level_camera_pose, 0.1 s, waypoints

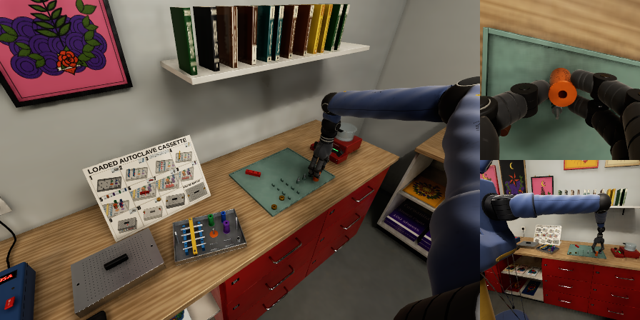R 385 695 853, -2 100 -2, -71 -3 -70, 19, tips 0 -21 176, 15 20 178, -15 19 178. Base. Camera 755, 0 59 81, 100 0 0
R596674463498600498429497430019t500500500i500500500m500500500 B500500500

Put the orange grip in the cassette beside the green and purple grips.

R596668463498600497429497430004t500510496i500492497m500491497
